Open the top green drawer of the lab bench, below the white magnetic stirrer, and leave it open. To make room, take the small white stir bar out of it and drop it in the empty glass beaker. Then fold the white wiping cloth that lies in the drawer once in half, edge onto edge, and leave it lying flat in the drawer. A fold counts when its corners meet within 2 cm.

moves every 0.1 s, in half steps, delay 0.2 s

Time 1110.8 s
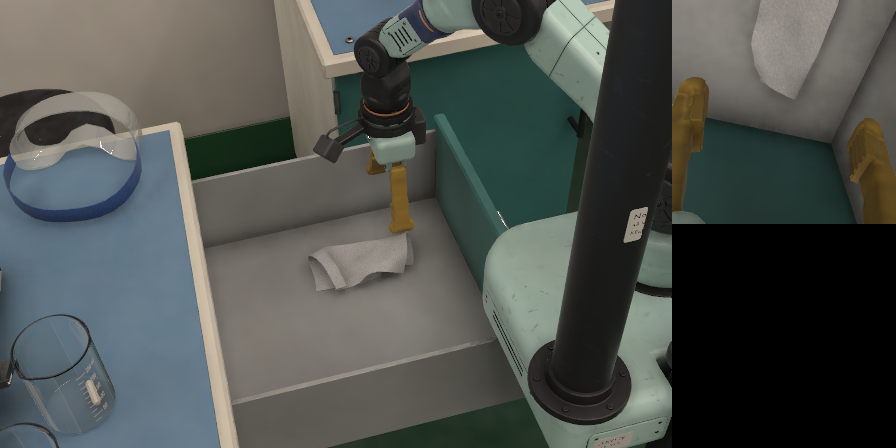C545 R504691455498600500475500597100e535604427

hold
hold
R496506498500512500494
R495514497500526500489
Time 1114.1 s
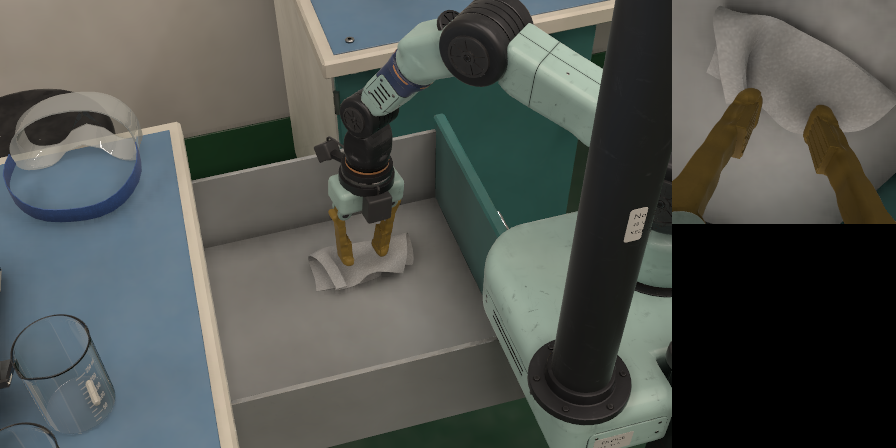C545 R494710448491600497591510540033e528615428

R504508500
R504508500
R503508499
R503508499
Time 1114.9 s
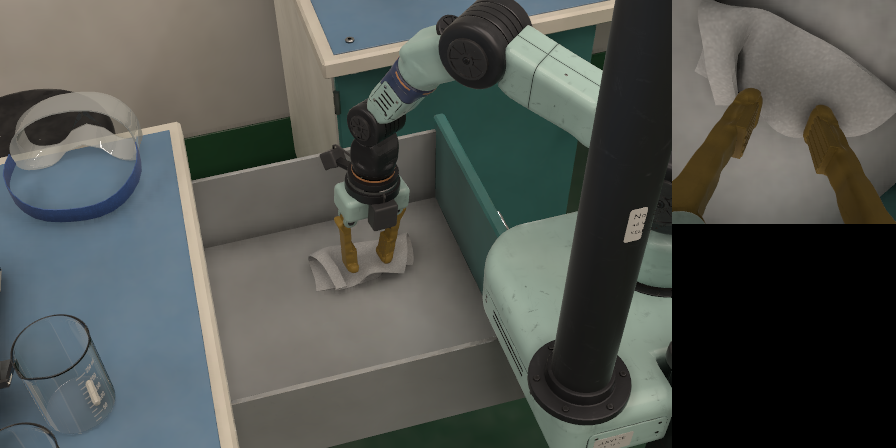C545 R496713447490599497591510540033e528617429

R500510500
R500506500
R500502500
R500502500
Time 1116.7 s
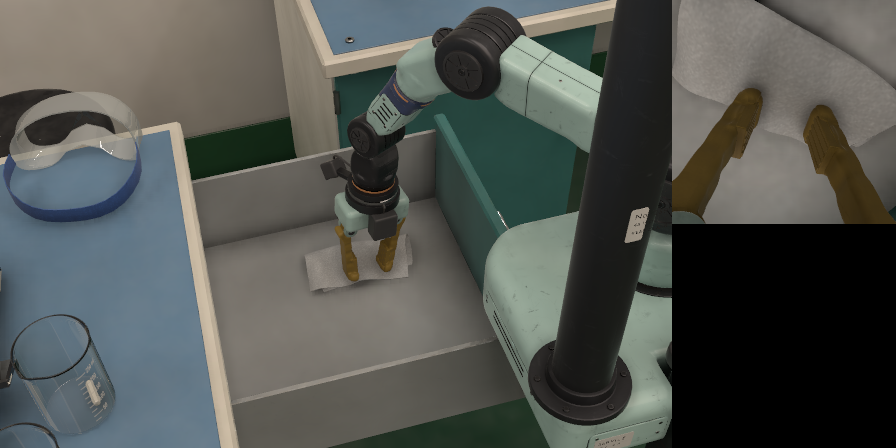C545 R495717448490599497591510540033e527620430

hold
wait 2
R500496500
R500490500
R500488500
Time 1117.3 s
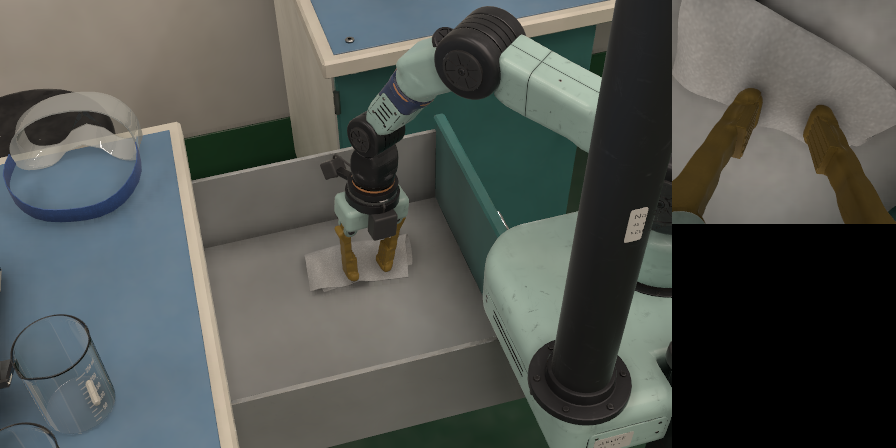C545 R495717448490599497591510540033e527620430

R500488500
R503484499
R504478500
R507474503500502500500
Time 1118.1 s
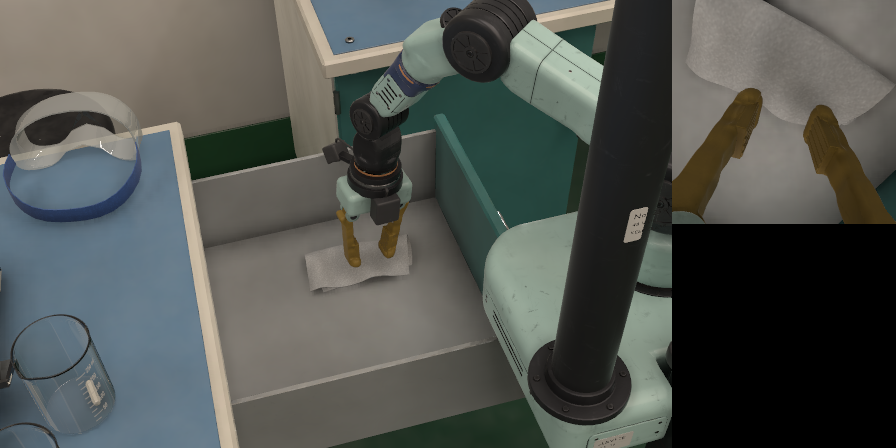C545 R497710448490599497592510538033e529614429

R520482509503510495500
R521482512503510493500
R521480512502510492500
R519482511502510492500
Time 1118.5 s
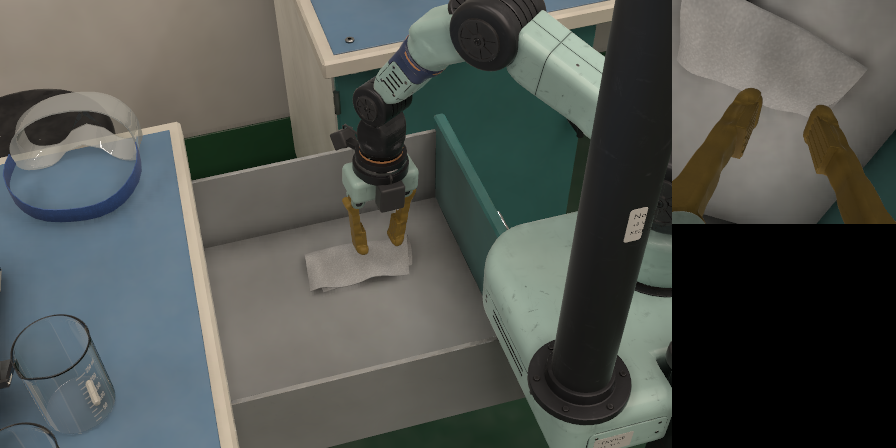C545 R500706450493600499594507533033e531611429

R518484509501510494500
R511490505502508496500
hold
hold
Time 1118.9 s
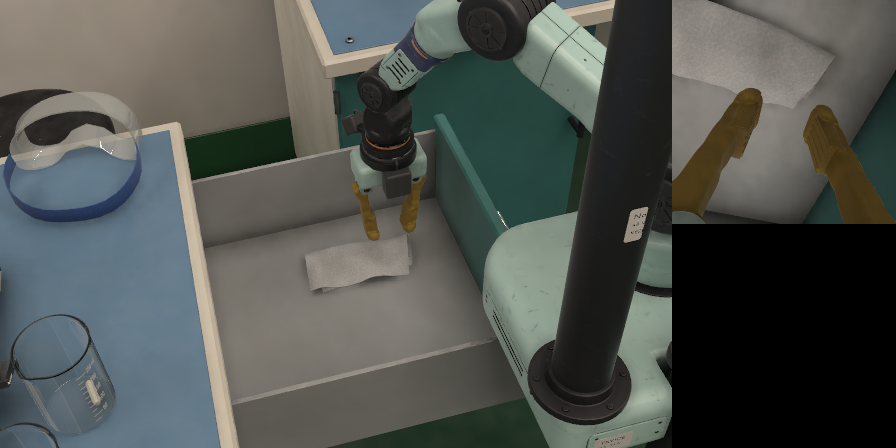C545 R504702452498600500596502526033e533608429

hold
R501506507503504499479
R504512515504508500500
R505514518506510501500
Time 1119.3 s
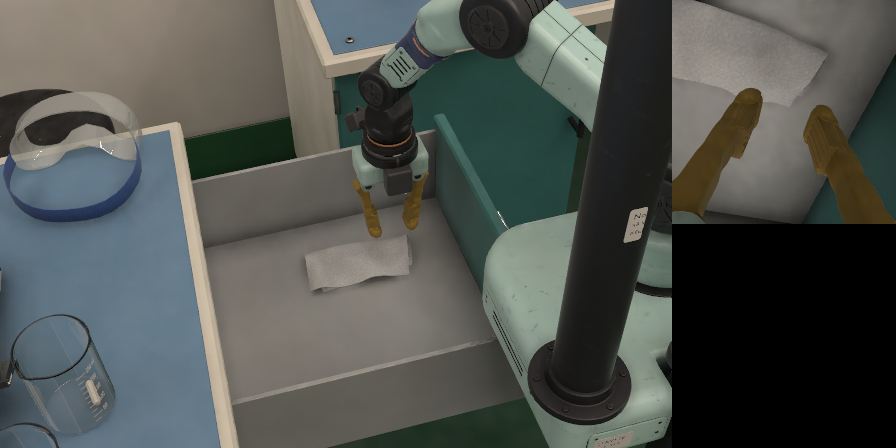C545 R505702452499600501597501525033e533608429

R507514519508512502500
R507514519509512500500
R504516520509512500500
R505516518508512502500
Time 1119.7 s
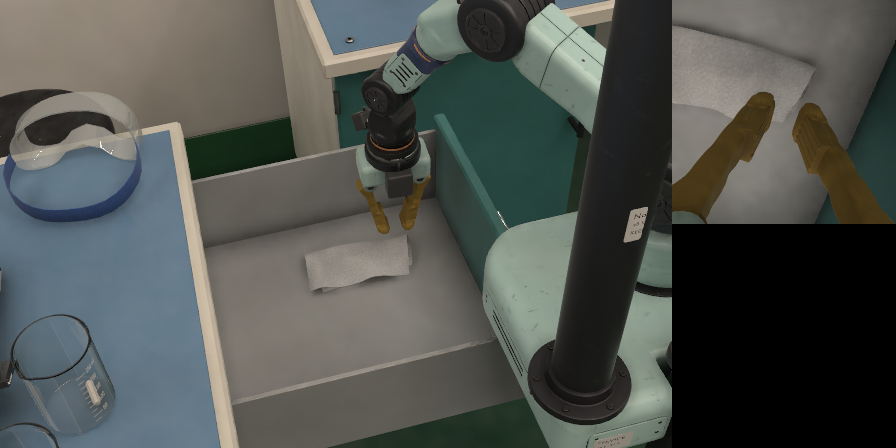C545 R506705456499600506599500517012e533609430

R507516514508512502500
R505514513508510502500
R503512512506510501500
R503508508504506500500
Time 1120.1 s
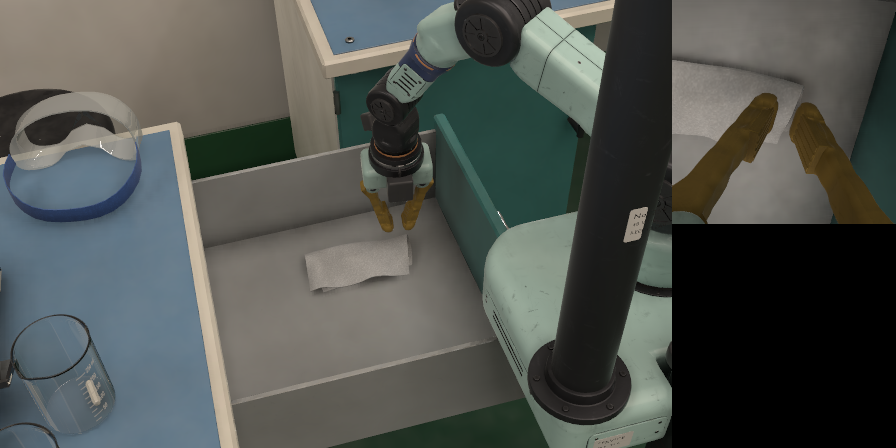C545 R507708459499599512600500508012e532611431

hold
hold
hold
R497500501
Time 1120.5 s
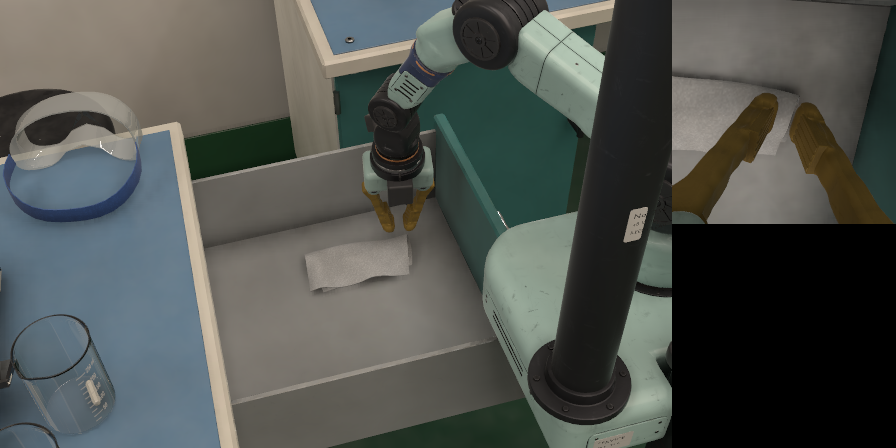C545 R507710461499599514600500505012e532613431

R496502503
R496504503502502501500
R497506501
R496506500
R495506502
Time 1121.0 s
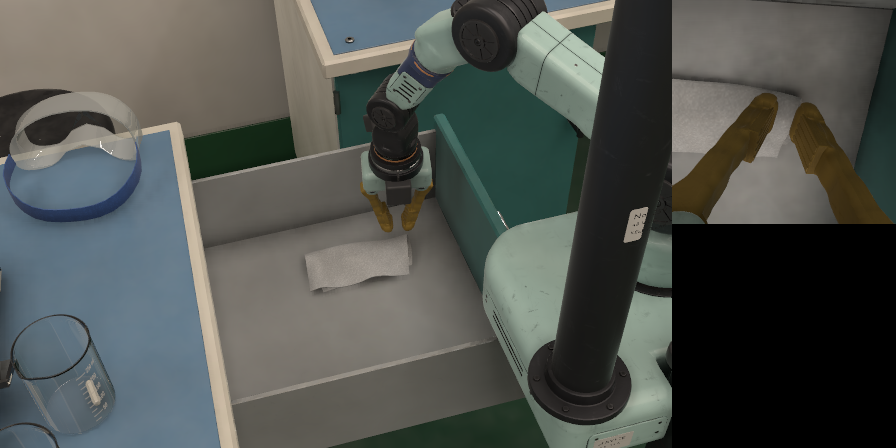C545 R506710461499599515600500504012e531613431

R497506501
R500506500
R501506498
R500506500
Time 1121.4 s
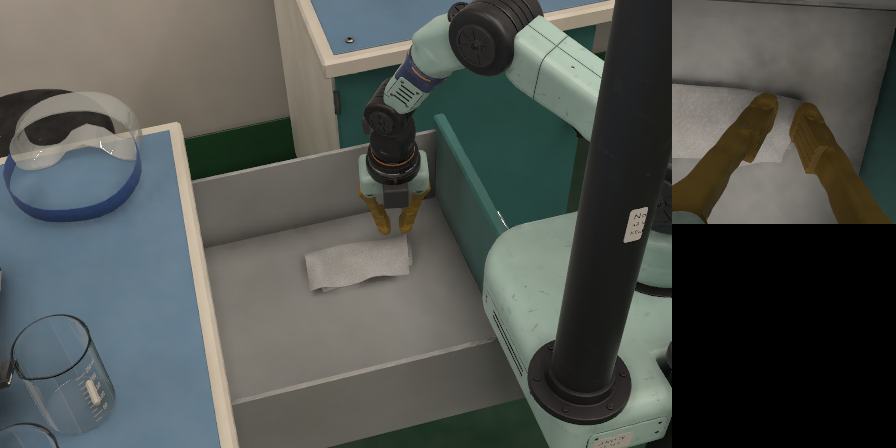C545 R506711461499599515600500504012e531615431

R501506503
R500506504
R500504504
R501504503
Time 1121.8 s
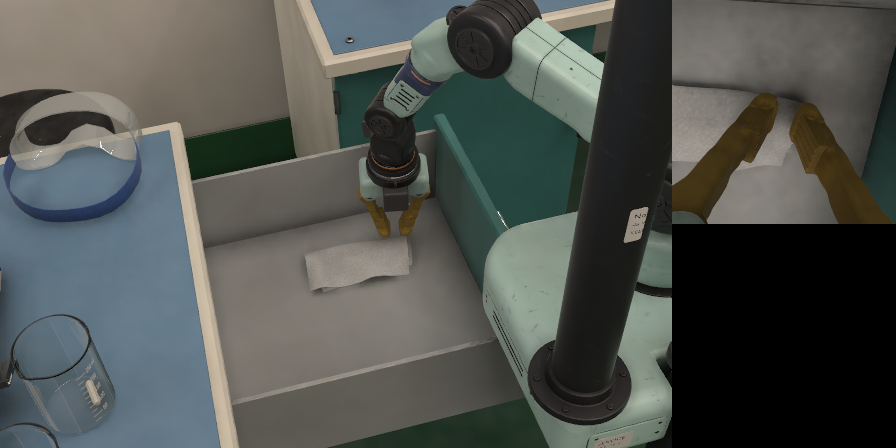C545 R506713461499599515600500504012e530616432

R500504504
R502502505
R502502505
R500502504
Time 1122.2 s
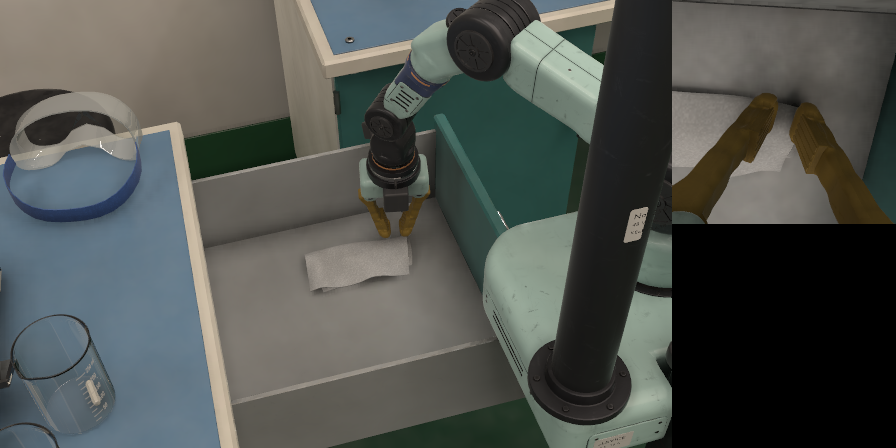C545 R506714462499599515600500504012e530617432

R500504504
R500504504
R499504506
R499504506
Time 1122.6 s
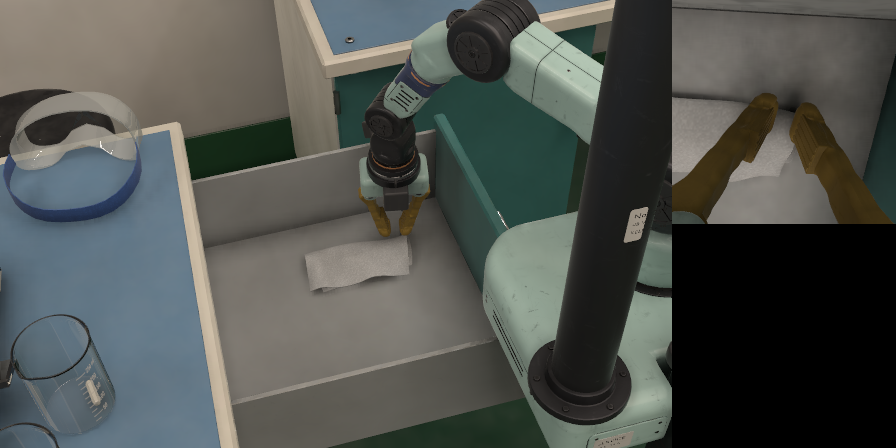C545 R506714463499599515600500504012e530618433

hold
hold
hold
R500498500
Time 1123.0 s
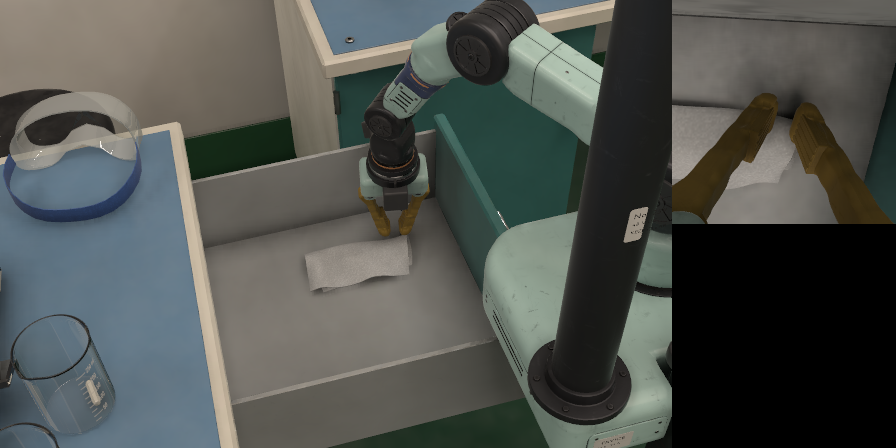C545 R506715464499599515600500504012e530619433

R499494497
R500490496501500498500
R501490494
R501492494
R501494494
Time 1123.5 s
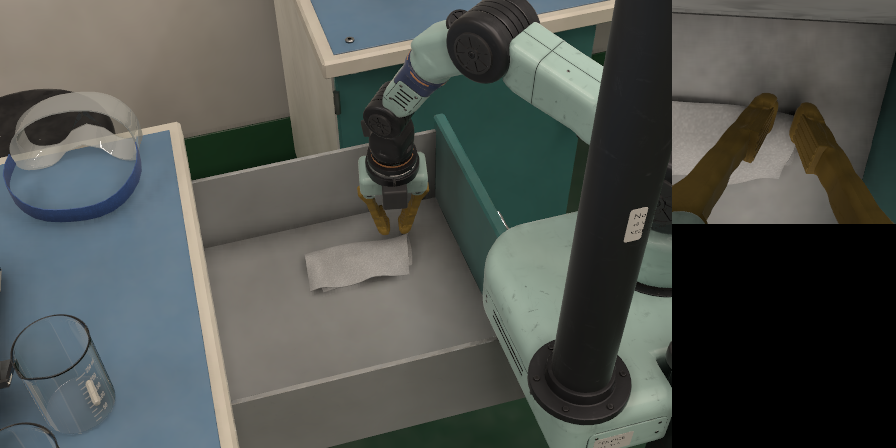C545 R505714464500599516600500504012e530618433

R501496494
R500496491
R500496491
R502498492
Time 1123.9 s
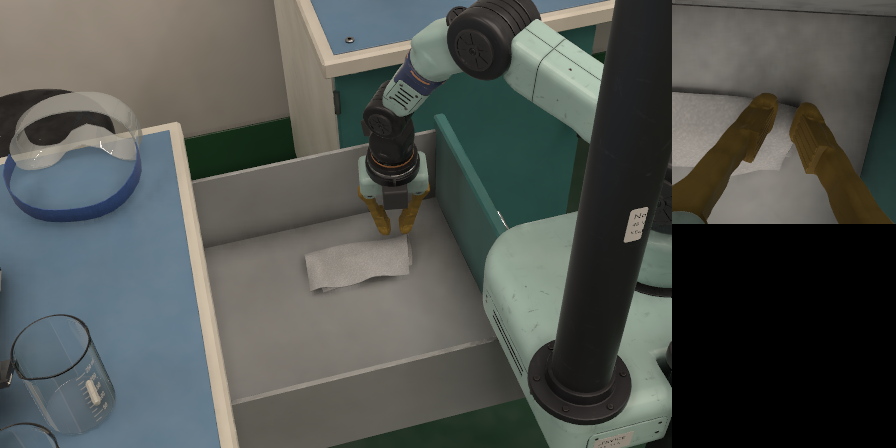C545 R506713462500599516600499504012e530616432

R502500492
R500500491
R502502492
R501504494
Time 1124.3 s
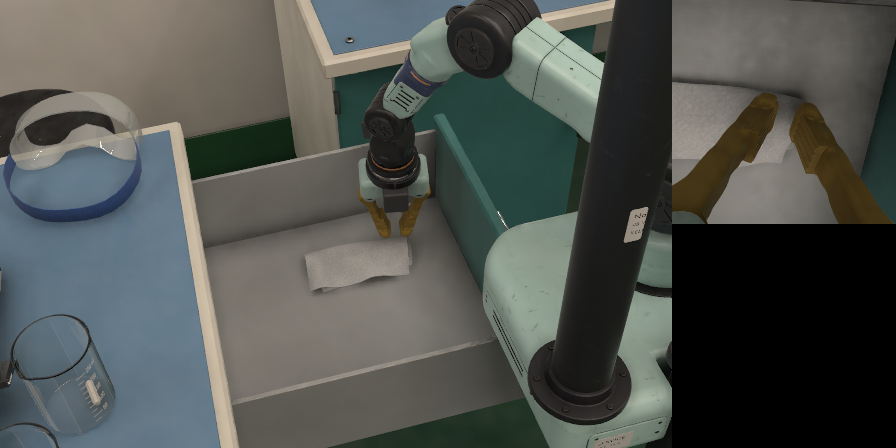C545 R506712460500599516600499504012e530615431

R499506497
R500508500
R500510500
R500510500
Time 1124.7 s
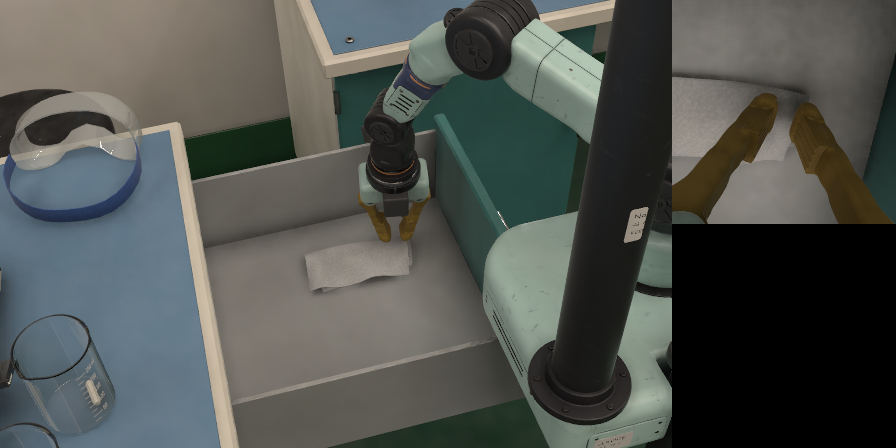C545 R506713459500599516600499504012e530615431

R501508503
R500508504
R501508503
hold
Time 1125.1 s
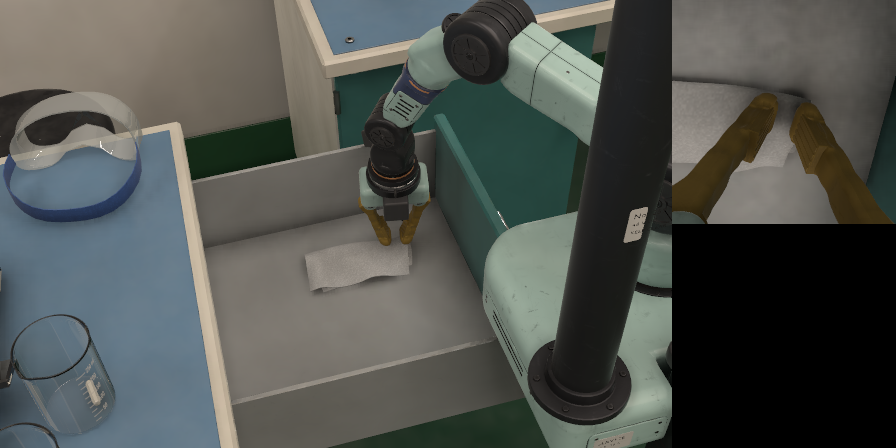C545 R506715460500599515600499504012e529617431

hold
hold
hold
R500492500
R501484498
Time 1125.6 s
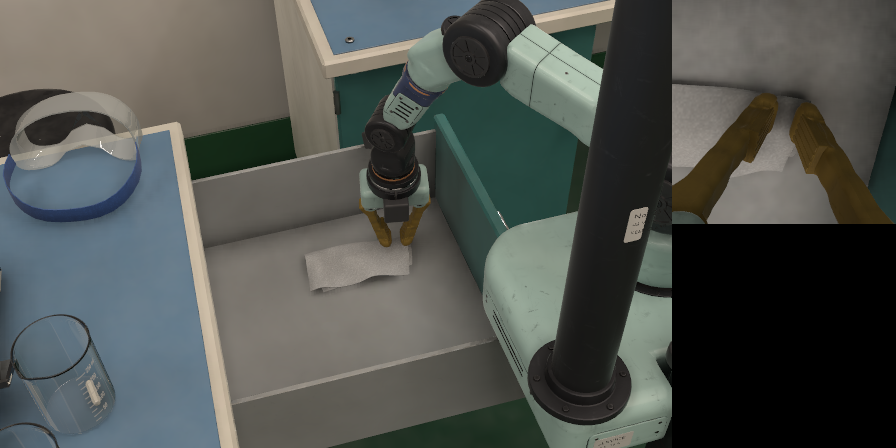C545 R506716460500599516600499504012e529618432

R501480494
R502482492500500500509
R500482491
R499484488500500500518
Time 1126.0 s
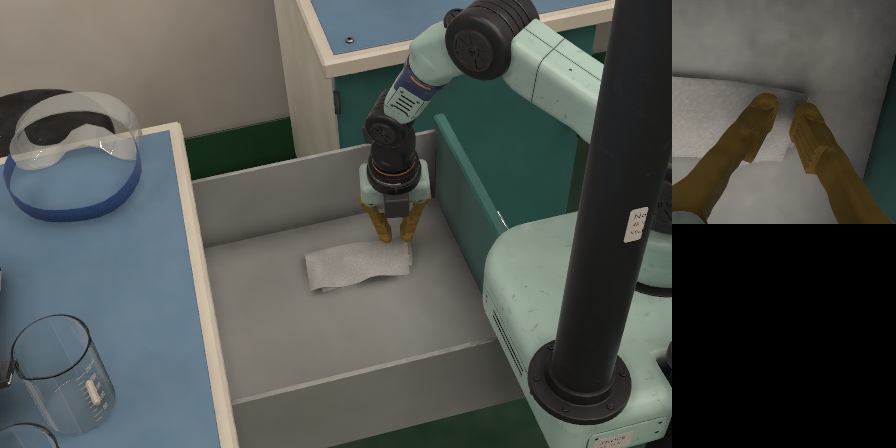C545 R506713459500599516600500504012e530615431

R499488484
R499490479503498499530
R499494479506498501500
R499498479509498500512
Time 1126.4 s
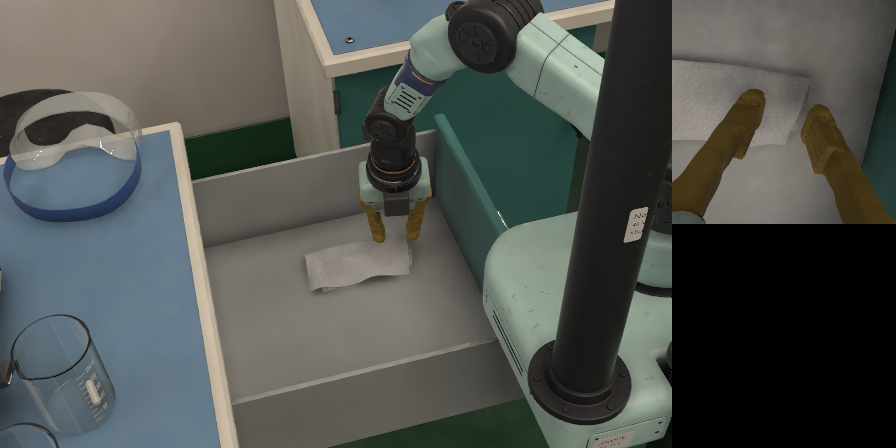C545 R506710456500599516600500504037e530612429

R497502479511496501500
R495502478513496502513
R494502475513496502500
R495504473513496502513
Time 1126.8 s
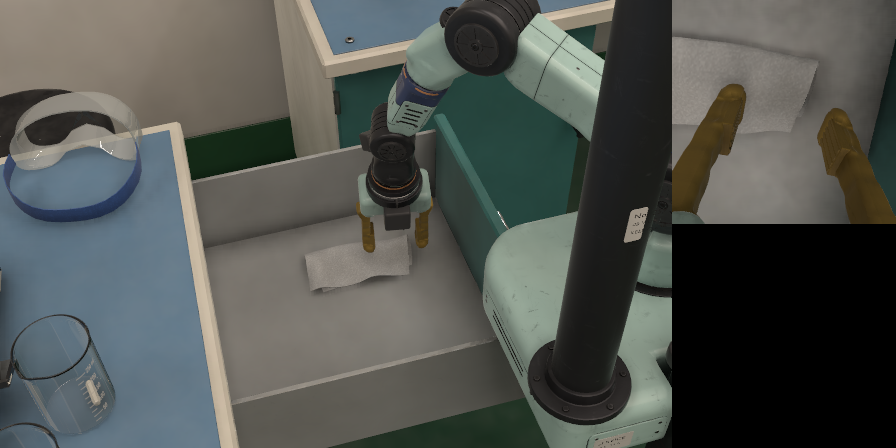C545 R505710452499597523600499507059e529610425

R499506475515496501500
R500508478515496501508
R498510481515496501500
R495510482516496503506
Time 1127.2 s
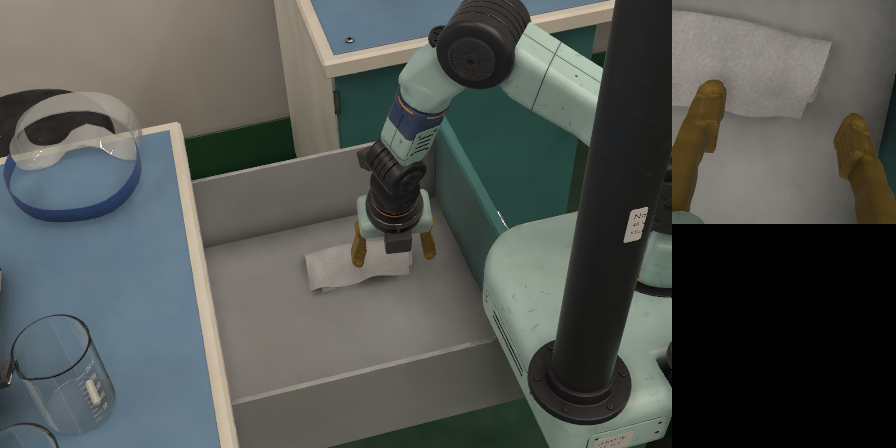C545 R504710447497594533600499510084e526609419

R496512485518496504500
R493514486519496502507
R493514486519498502500
R493512486516498503500
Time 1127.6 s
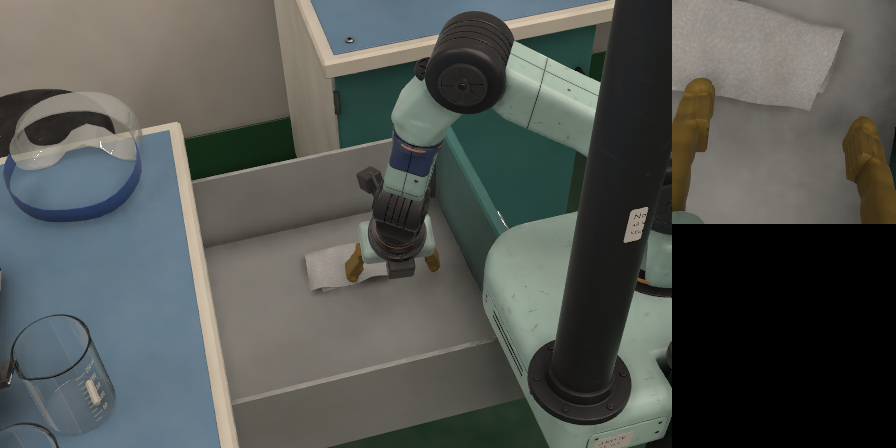C545 R504713443495589545599499513098e522611413

R496508489510498502500
hold
hold
hold
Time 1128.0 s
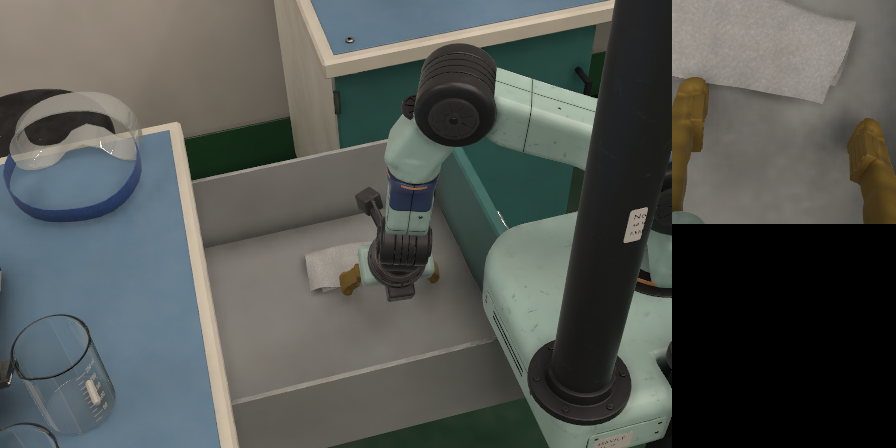C545 R502715440493584553599500514100e519616408

R498494504497490496494
R497488505496478494488
R497488505495474491500
R497490505494474490482
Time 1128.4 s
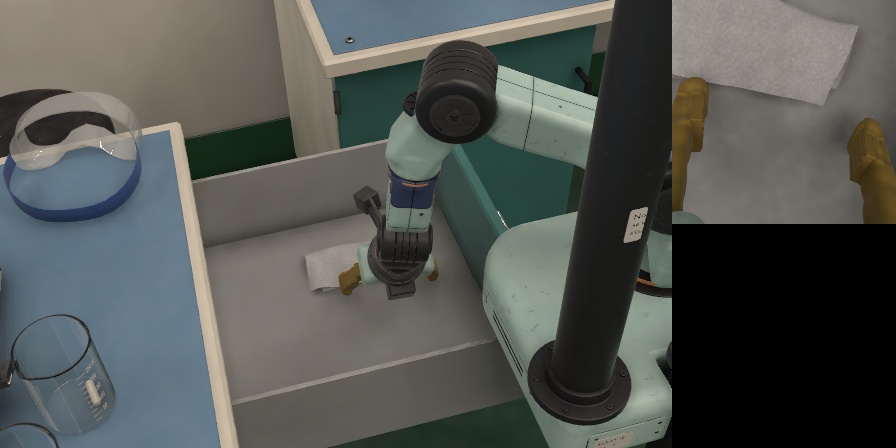C545 R502714441491585552598498519100e519615408

R497490507493474492500
R497488507493474492494
R497488505495474491500
R499488506495474491494
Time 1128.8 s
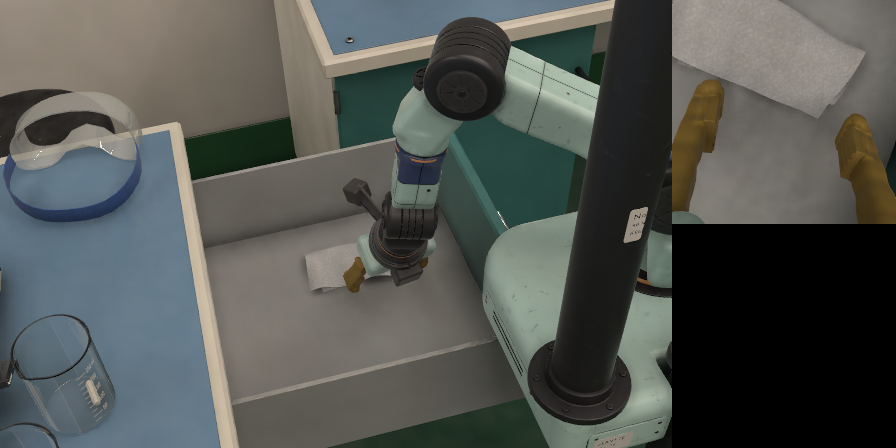C545 R501712442487588546592494538078e522611411

R499490506494474493500
R499492506493474492495
R497494507493474492500
R496494509495474491494
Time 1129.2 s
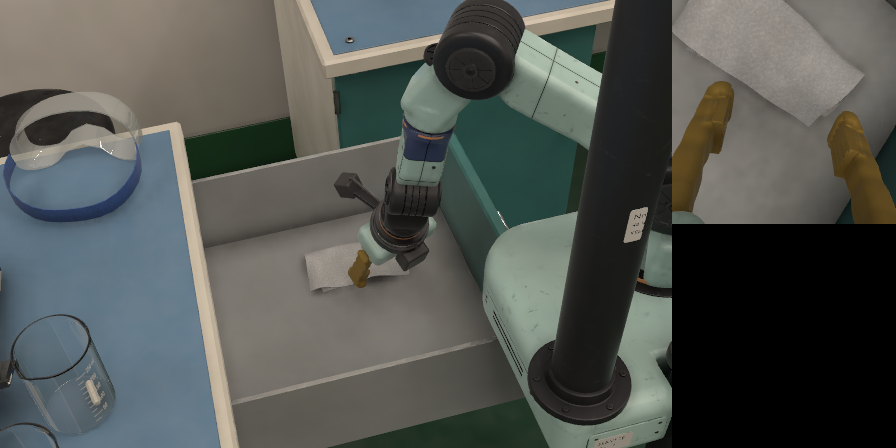C545 R501710444484591539583490555066e524608415

R498496510495472491500
R498496508494472490495
R498498508494474490500
R498498508493474492495
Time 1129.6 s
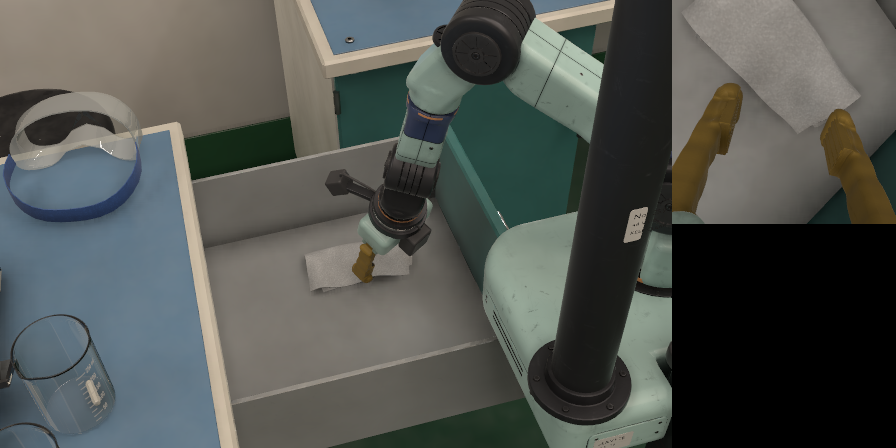C545 R500709446483593532570488571055e527607418

R498500508493472492500
R498500510495472491495
R498500510495472491500
R497498512494472490494
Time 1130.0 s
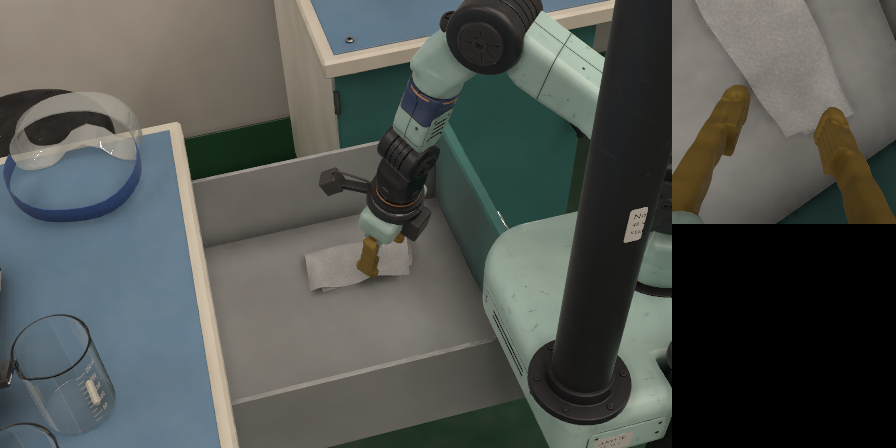C545 R500708447484596524554488583045e528606421

R498500510494472490500
R497502507493472492495
R497500507493472492500
R498500510493472492495
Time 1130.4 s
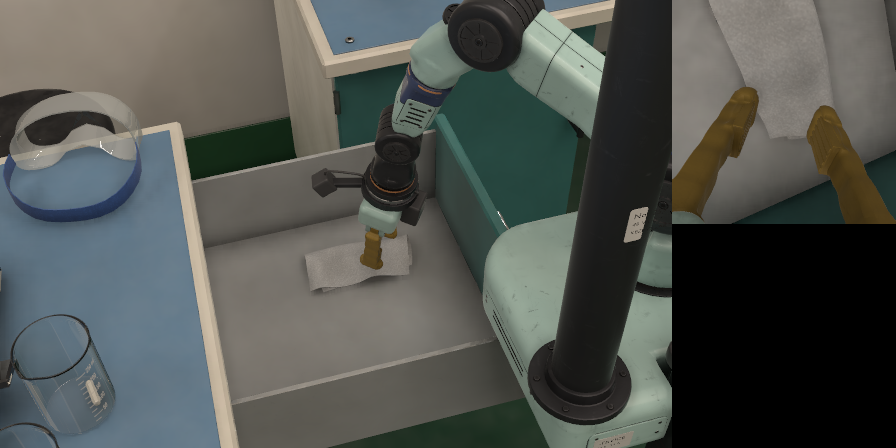C545 R499709450486597517536489593035e529608424

R498502510495470491500
R500504509495470491500
R500504509494472490500
R500506509493472492500
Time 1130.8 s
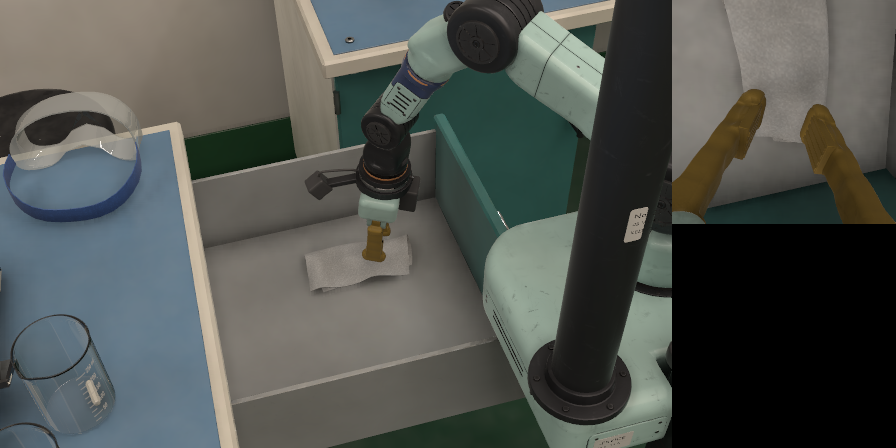C545 R499709452489599510516491598028e530610427

R500508509493472492500
R498510508494472490500
R498510508494470490500
R500508509495472491500
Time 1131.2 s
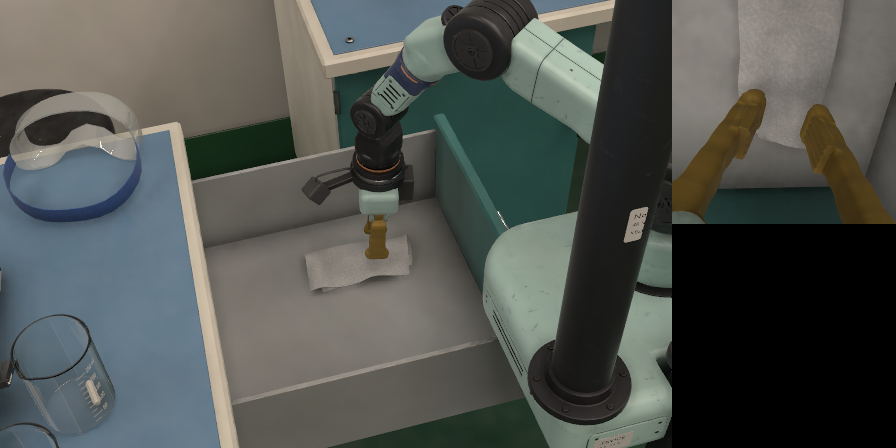C545 R499710453494600503495497600028e529614429

R502506505497482496500
hold
R502500501500500500500
hold
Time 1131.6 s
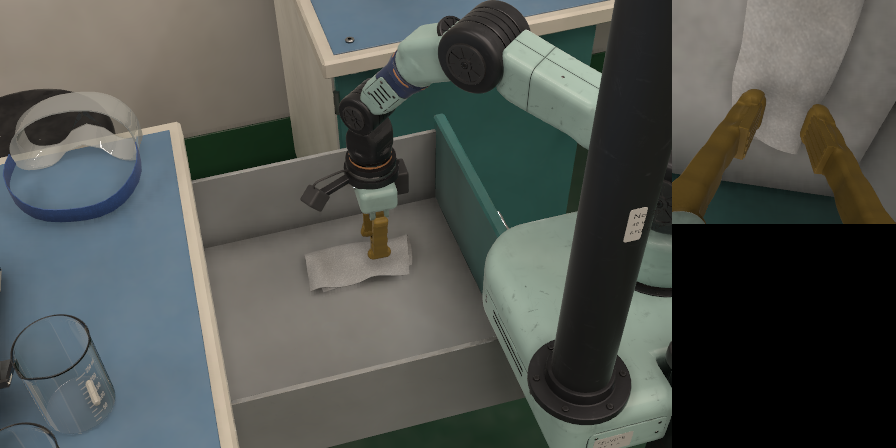C545 R498712455499600499478500598028e528619431

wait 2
R499504497
R499508497
R499512497
R499512497
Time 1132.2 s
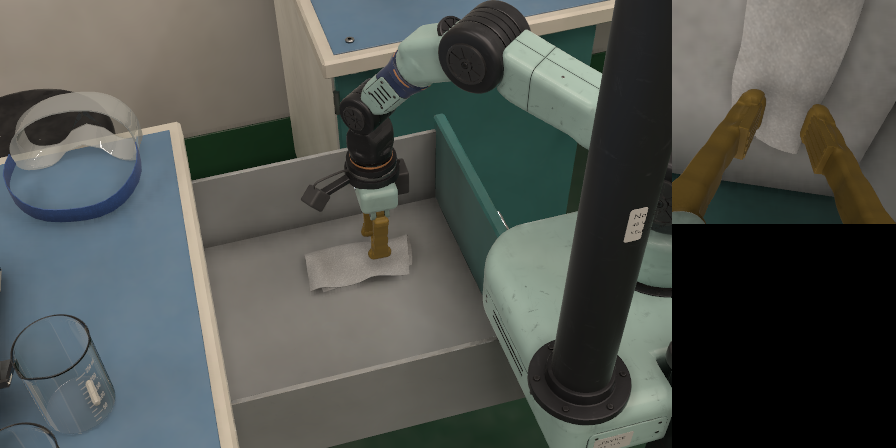C545 R498712455499600500479500598028e528619431

R499512497
R501510498
R501508498500498500500
R501506498
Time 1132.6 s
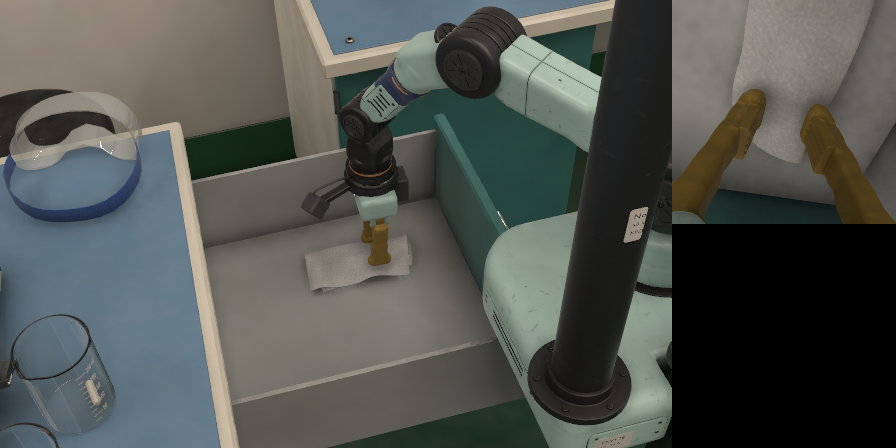C545 R498715454499600499479500598028e527621431

R500504500
R502504501
R502504501
R501504498
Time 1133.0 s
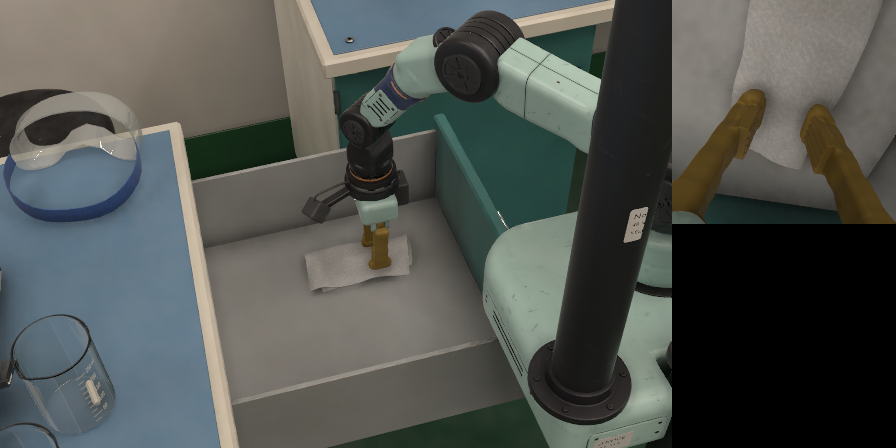C545 R498716454499600500478500598028e527622431

hold
R500502500
R499504502
hold
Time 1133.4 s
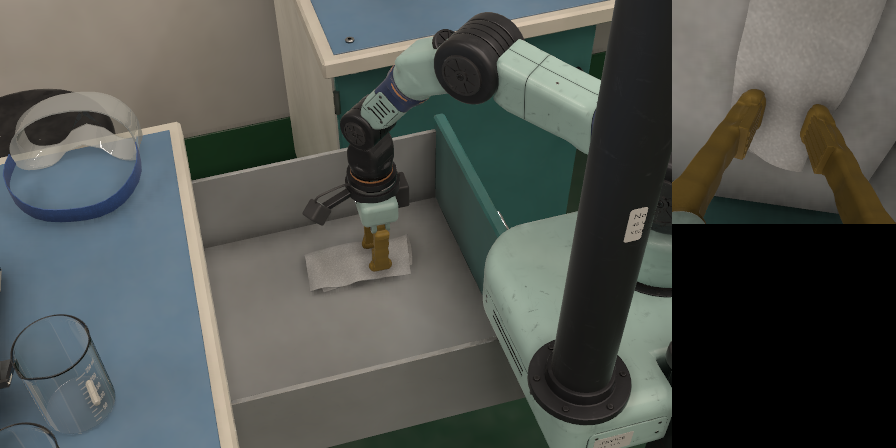C545 R498717454499600499478500598028e527622431

R500504500
R500504500
R500504500
hold
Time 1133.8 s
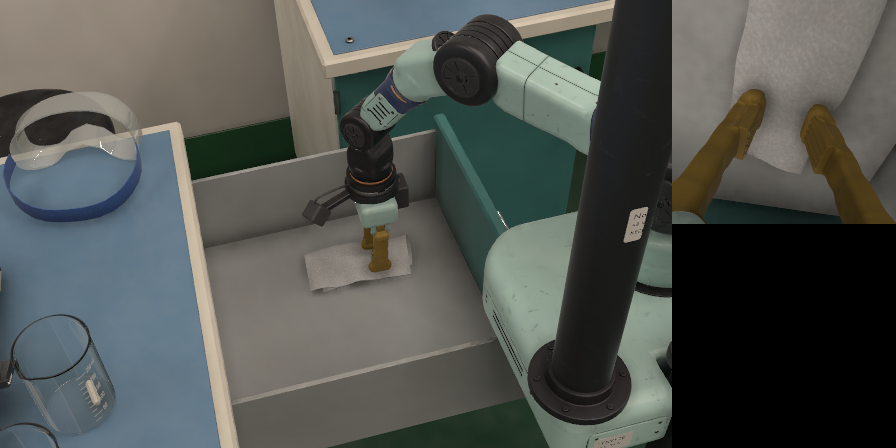C545 R498718454499600499478500598028e527623431

R500504500
R500506500
R500500500
hold
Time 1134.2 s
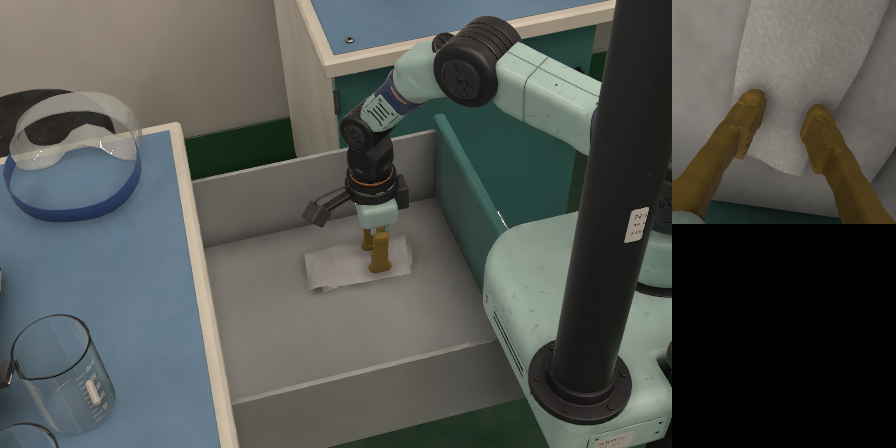C545 R498718454499600499478500598028e527624431

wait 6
R500502500500500500490
R500504500500500500490
R500504500500500500490
hold
